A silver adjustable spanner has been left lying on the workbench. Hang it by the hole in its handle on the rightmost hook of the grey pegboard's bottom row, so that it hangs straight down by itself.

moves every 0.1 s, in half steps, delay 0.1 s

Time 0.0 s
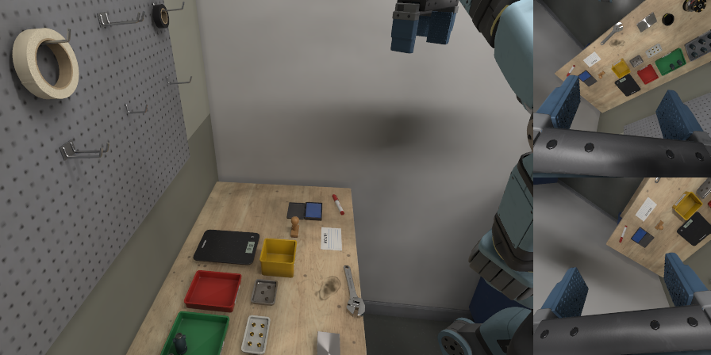C531 R592545502500600500419500441094e681544514 L561532409500600500419500441094e568532321

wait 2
L492504497502498499500
L482508495505494498500
L470514492507490497500
L459520486509486496500
L449526484513482494500e481530467
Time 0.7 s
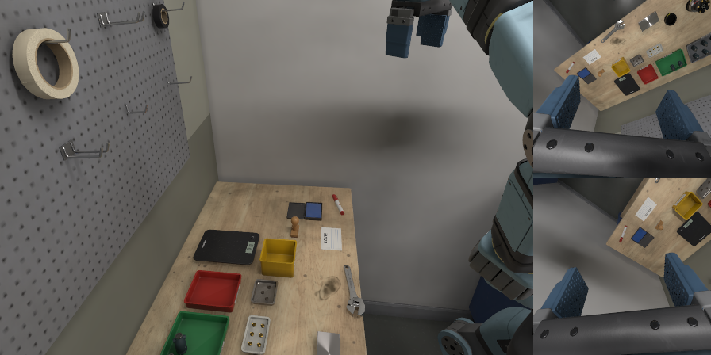C531 R592544502500600500419500441094e681544514 L556534408502600504423504437094e564536317

L440534483516478493500e479536463
L433542482517476490500e469544461
L426554483518474487500e461552458
L421564485518474487500e459562457
L418574488520472487500e455570459
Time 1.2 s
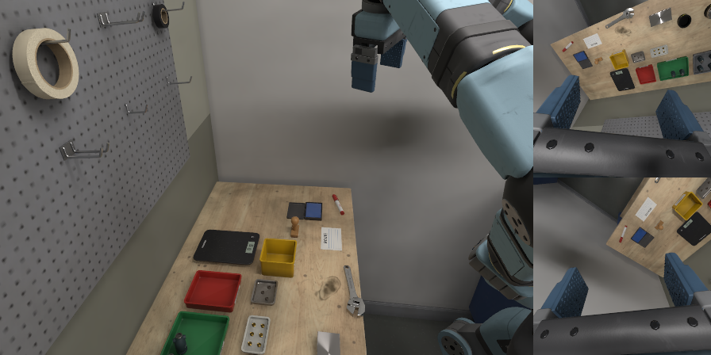C531 R593544502500600500419500441094e681544514 L538546403509597522440522423094e555549306

L418584493520470482500e452578460
L424594501520472480500e450584466
L431604511519474478500e446592472
L440612523520474476500e444598479
L453618537520476476500e443602486
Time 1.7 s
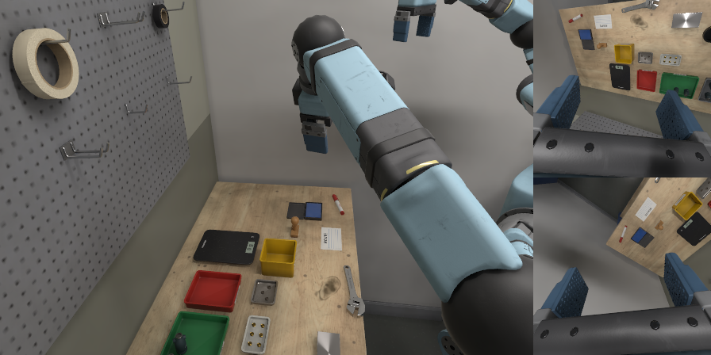C531 R592544502500600500419500441094e681544514 L517572403518588543469547417094e540574297

L467622548517480475500e442604498
L481630555512486477500e443602510
L491654552500502489500e442604522
L498684540484524507500e442600532
L510700528476540520500e446598542
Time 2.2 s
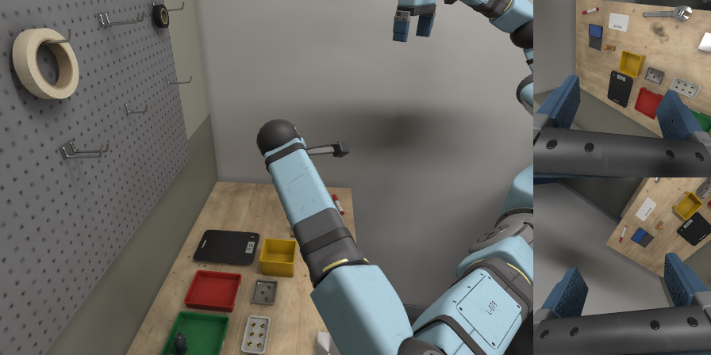C531 R592544502500600500419500441094e681544514 L510612417528581552484557419094e524603302

L526696523476548524500e450598549
L543678522478554525500e457596555
L554660524480556524500e461592559
L563644524482556523500e467584563
L568624524486556522500e473580562
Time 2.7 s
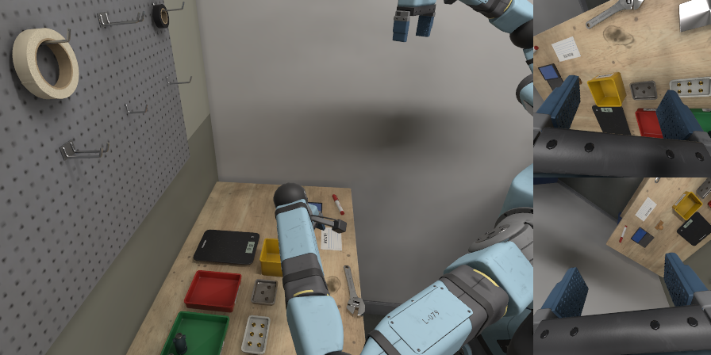C531 R592544502500600500419500441094e681544514 L521662424526595519436532430094e512629317

L569608522489554520500e480574564
L569592522493552519500e485566564
L568576520497550517500e489558560
L565562519498546516500e492550556
L560550517498542516500e493542553
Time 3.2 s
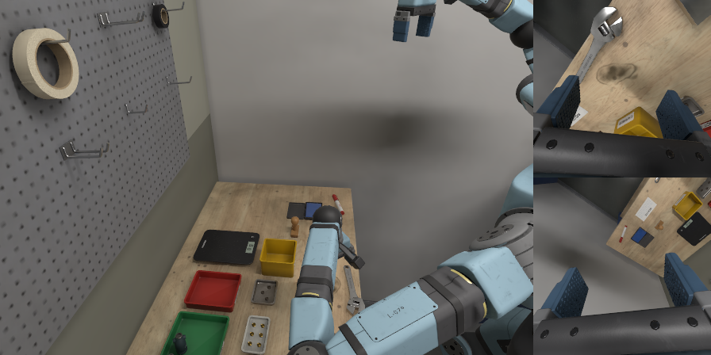C531 R592545502500600500419500441094e681544514 L540689430513599501405512470094e508647334

L552538514499538513500
L544530511500530511500
L537522510501524508500
L527516507502520505500
L520510504502514504500
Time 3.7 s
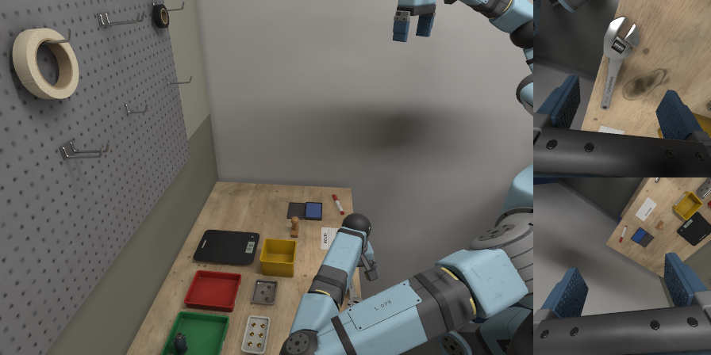C531 R592545502500600500419500441094e681544514 L553698433501600500400501501094e508655344

L510506502
L503502501
hold
hold
L500518511500500500460
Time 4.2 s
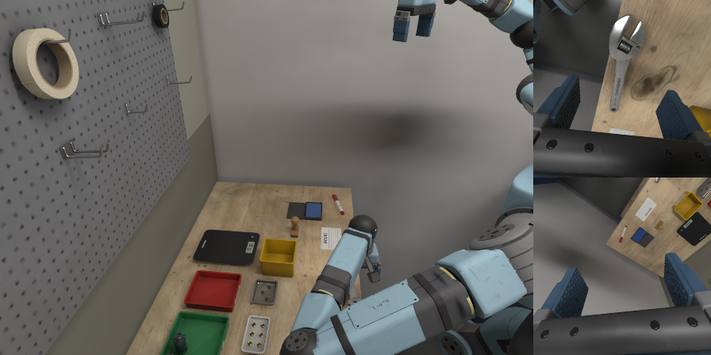C531 R592545502500600500419500441094e681544514 L554699434500600500400500505094e508656345

L501538522500500500460
L499556531500498500460
L497566532500498500480
L499564527
L502554519
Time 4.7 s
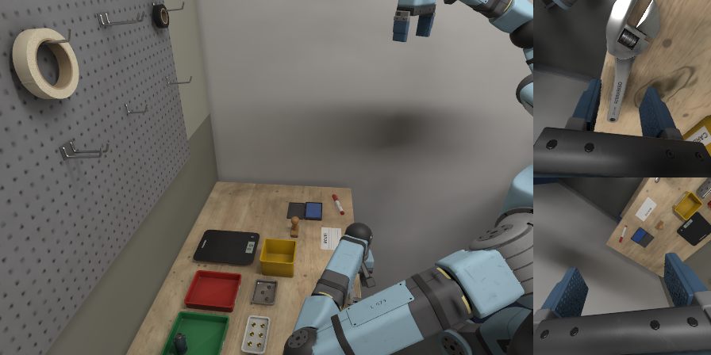C531 R592545502500600500419500441094e681544514 L554714441500600500400500504048e511665351

L501538508
L501526502
L500518500
L502516499
L502510499
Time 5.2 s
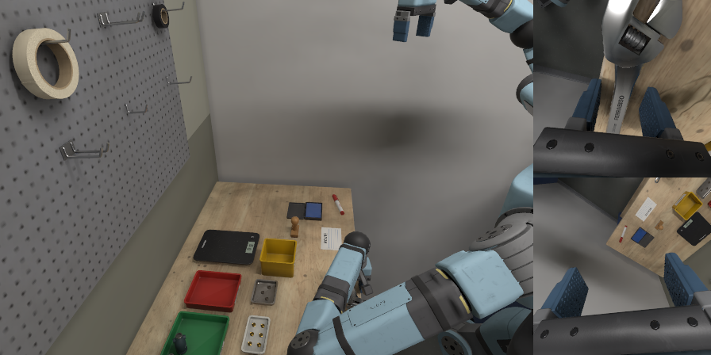C531 R592544502500600500419500441094e681544514 L555722442500600500400500504048e512668352

hold
hold
L500500500500500500460
L500500500500500500460
L500500500500500500460
hold
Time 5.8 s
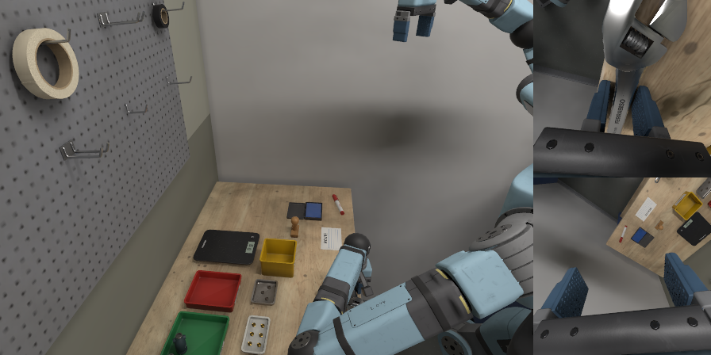C531 R592544502500600500419500441094e681544514 L555723442500600500400500504021e512668352

hold
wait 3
R500496500 L500494500
R500482500e500482500 L500482500e496478502
R500466500e500464500 L498464501e496460502
R502454499e500456500 L500452500e498454501
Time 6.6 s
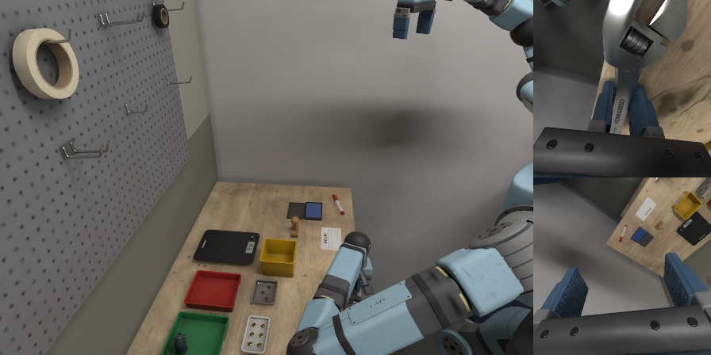C531 R592540502500600500419500441094e681540514 L555718442500600500400500504021e512663352

R504450498e498456496 L502448499e498454501
R502454499e498458496 L500450500e498456501
R500464500e501462502 L500462500e500462500
R498480501e503470507 L500478500e502470499
hold
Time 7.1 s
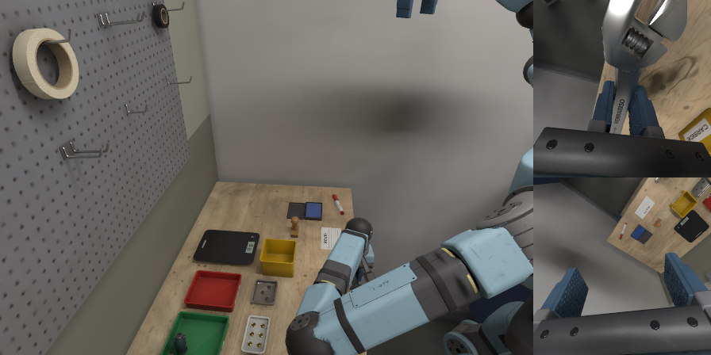C531 R592529502500600500419500441094e681529514 L555707442500600500400500504021e512652352

hold
hold
hold
hold
L498474501
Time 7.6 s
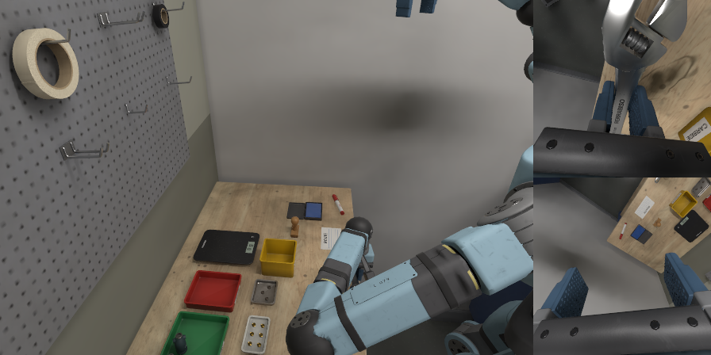C531 R592530502500600500419500441094e681529514 L555708442500600500400500504021e512652352

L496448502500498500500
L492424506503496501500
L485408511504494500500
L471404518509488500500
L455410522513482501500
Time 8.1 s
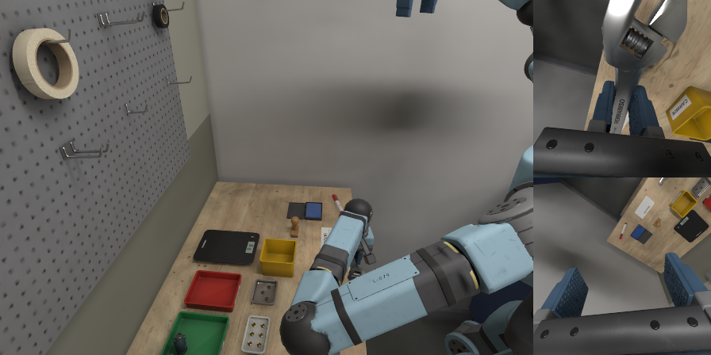C531 R592530502500600500419500441094e681529514 L551687445500600504400500498021e508644352

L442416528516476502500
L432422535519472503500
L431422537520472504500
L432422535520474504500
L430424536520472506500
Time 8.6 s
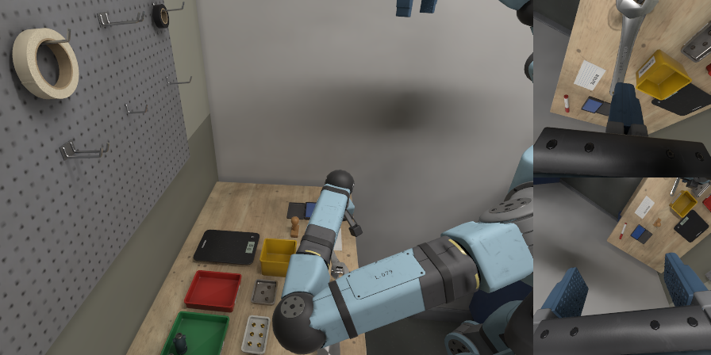C531 R592530502500600500419500441094e681529514 L533664454494598521404500474000e505635350

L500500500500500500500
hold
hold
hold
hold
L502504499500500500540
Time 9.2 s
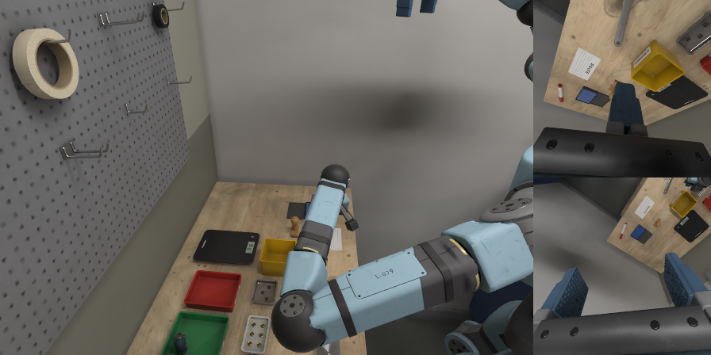C531 R592530502500600500419500441094e681529514 L533664454494598521404500473000e505635350

L503518492497502499540
L503536483493504499540
L506558475490504498540
L508576470488506497540
L508582468485506496539
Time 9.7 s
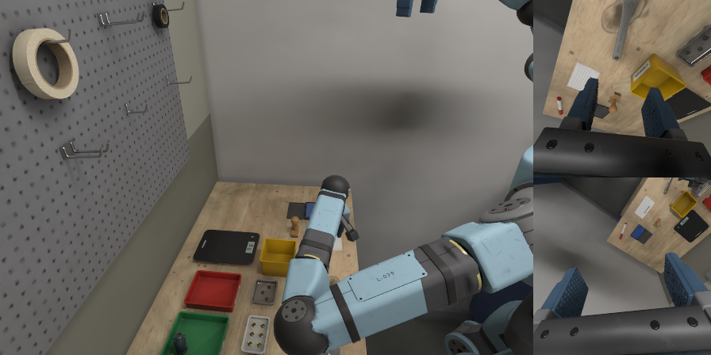C531 R592530502500600500419500441094e681529514 L534677449496599514403500477075e506638347

L509584467485506496500
L508580468486506498500
L507572471488506497500
L507556477490504498500
L503540483493504499500
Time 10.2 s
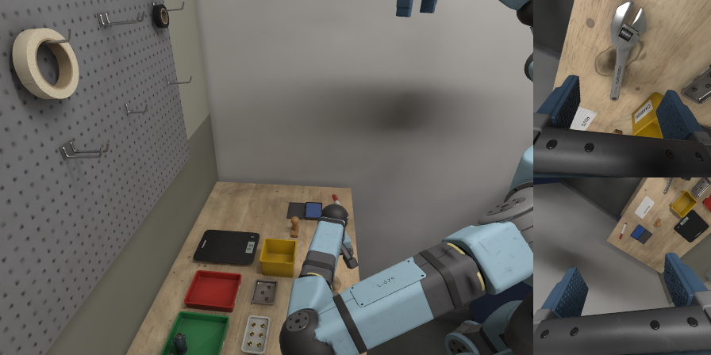C531 R592530502500600500419500441094e681529514 L536697441500600502402500482094e509642344

L503520492
L501506497
hold
hold
L498518510500498500460
L495538522500498500460
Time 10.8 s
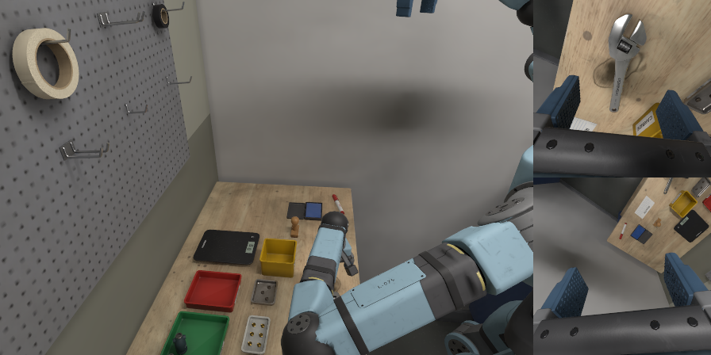C531 R592530502500600500419500441094e681529514 L536700440500600500401500483094e509644344

L493556529499498498460
L492566532500498500471
L494564525500498500500
L498554514500498500500
L498538505
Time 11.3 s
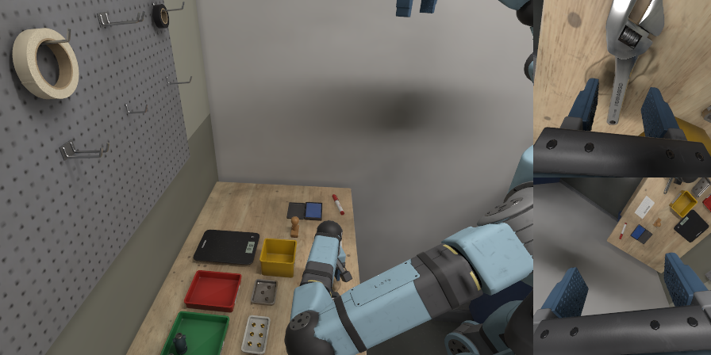C531 R592530502500600500419500441094e681529514 L535716447501600500402501481048e512652352

L500524500
L500518500
L500516500
hold
L502502499
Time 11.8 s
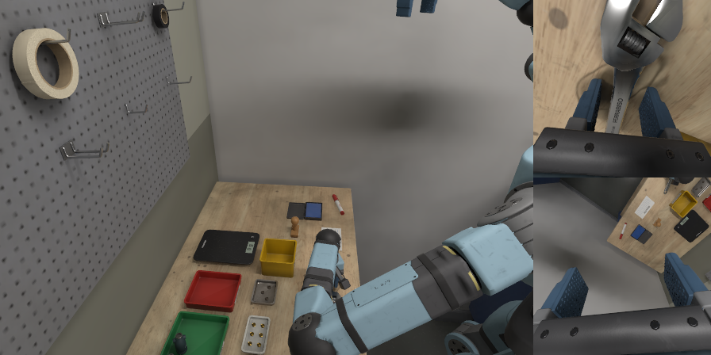C531 R592530502500600500419500441094e681529514 L535723447501600500402500481048e513654352

L502500499500500500460
L500500500500500500460
L501500502500500500460
L501500502500500500460
L500500500500500500478
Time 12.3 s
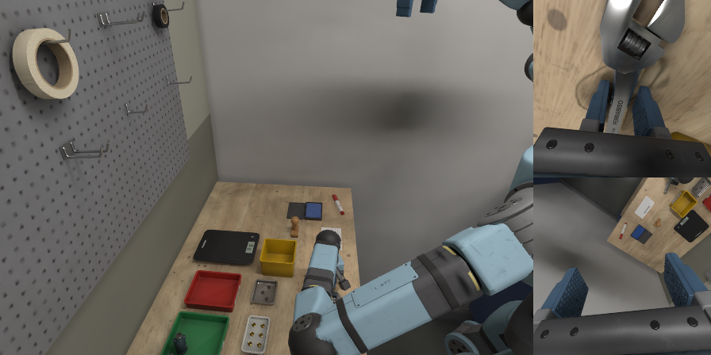C531 R592530502500600500419500441094e681529514 L535723447501600500402500481022e513654352

hold
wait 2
L500476500
L500450500
L498422501
L496400502
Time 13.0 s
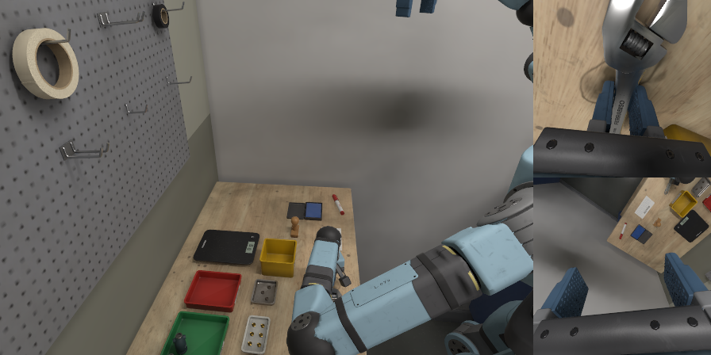C531 R592530502500600500419500441094e681529514 L535716447501600500402501481021e511650351

L494392505501498502500
L488392508503494503500
L480396513507490501500
L469400518512486501500
L455408527515482504500
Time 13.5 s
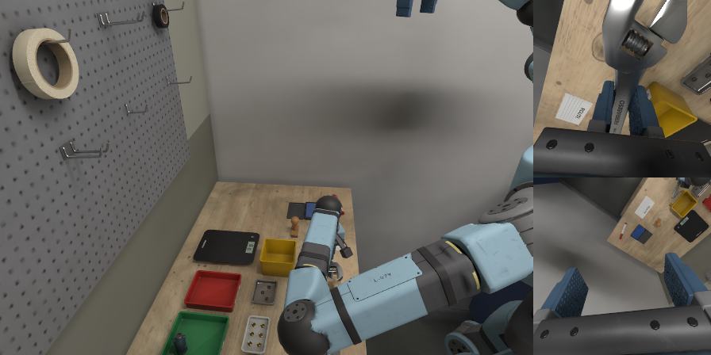C531 R592530502500600500419500441094e681529514 L531687450499600504403500475021e507640350

L445416533519478507500
L438418537519476509500
L436416538519474509500
L438416537520474511500
L439416534520474511500
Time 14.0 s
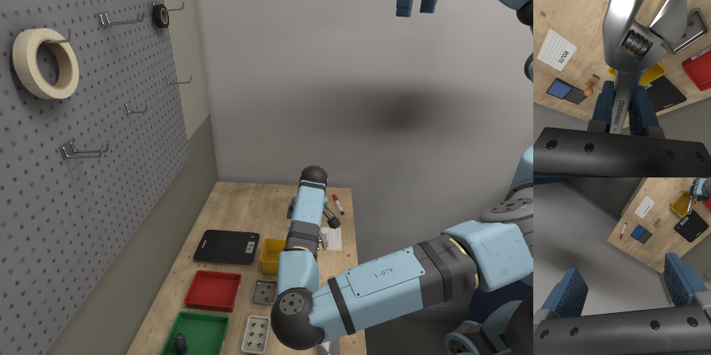C531 R592530502500600500419500441094e681529514 L515663459489597521411500454021e504634352

L439414534518474512500
L439412536519474513500
L438412537518476516500
L436412538518476516500
L434414534515474515500
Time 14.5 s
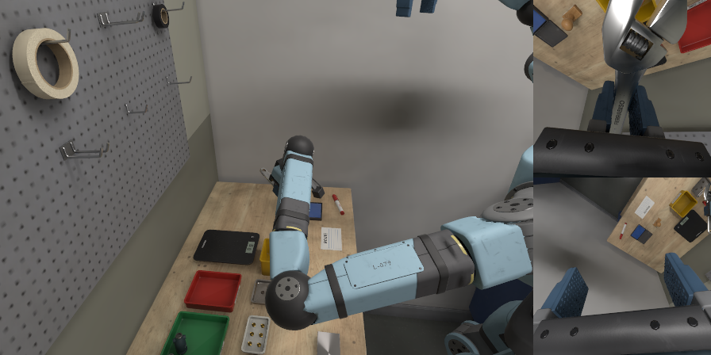C531 R592530502500600500419500441094e681529514 L497639469471590533425499434021e502628360

L435416531514474518500
L435416531514474518500e495484544
L438416532514474518500
L437414530513474520500
L436412529512476521500
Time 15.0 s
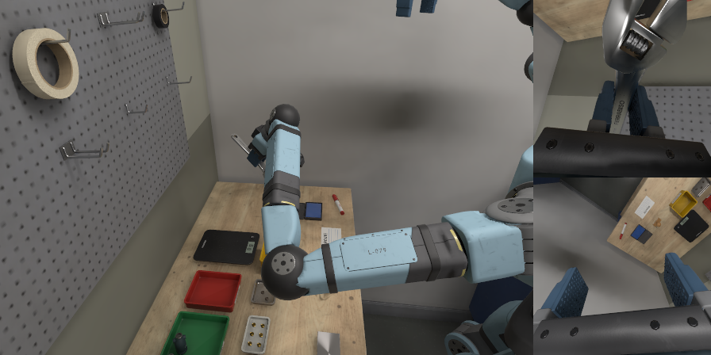C531 R592530502500600500419500441094e681529514 L479616478449579534444500417021e501622373

L441412529511476519500
L442414528509474520500
L442418526508474523500
L445422525507478521500
L456438520507482516500e503452531
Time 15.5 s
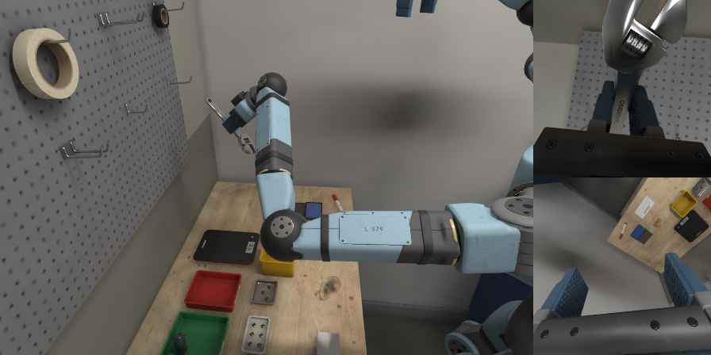C531 R592530502500600500419500441094e681529514 L462592485428564526466499406021e501611388

L471456513505488511500e502458519
L485478507501494506500e502482510
hold
hold
hold
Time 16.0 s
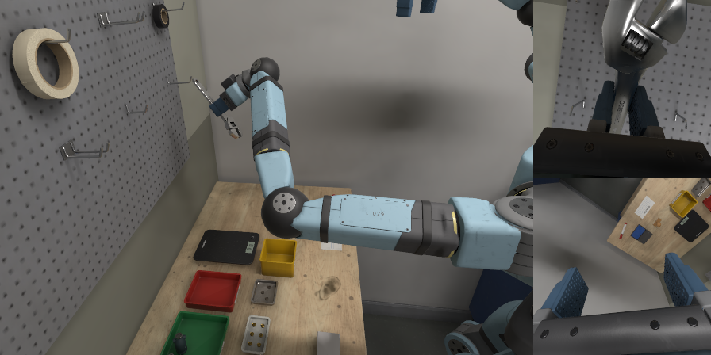C531 R592530502500600500419500441094e681529514 L456585488422558521473499404021e501606391

Re498500501 L502492514499498494500e503480516
L502484530498496486500e510462537
L501476546495494480500e520456563
L501474556496492476500e529450579
L502474563495492474500e538436584
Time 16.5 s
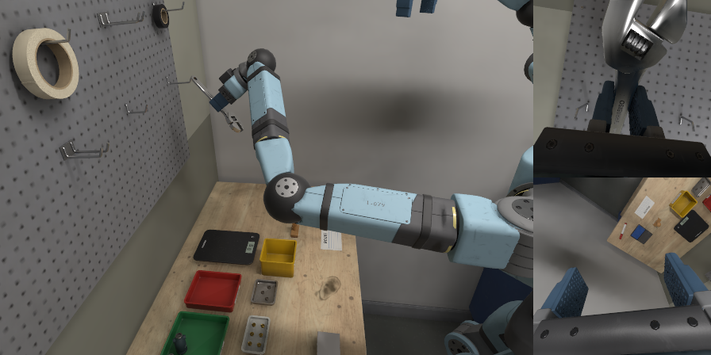C531 R592530502500600500419500441094e681529514 L455581495429568517477500403021e506596403

L503474560495492474500e546432589
L501476556496492476500
L501484552497494479500
L500498539498496486500
L496506526499498494500
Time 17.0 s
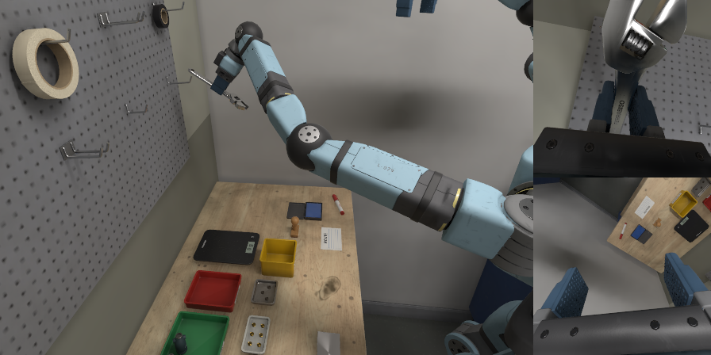C531 R592530502500600500419500441094e681529514 L455577511445583510484501401021e520581426

L494506511
L498502501500500500500
L501498497
hold
hold
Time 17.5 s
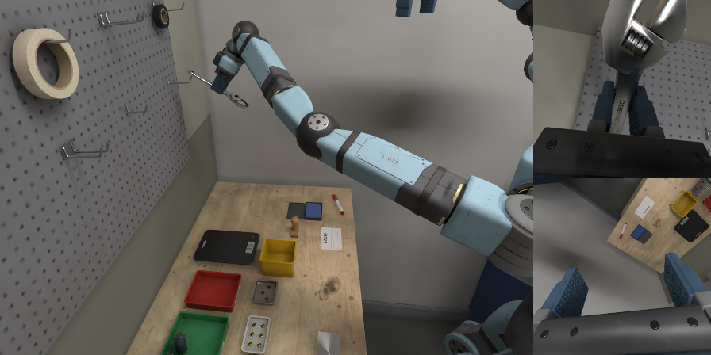C531 R592530502500600500419500441094e681529514 L455578513447584509484501401021e522580429

hold
L499502498
L499506498497500499500
L497508499
L498506501
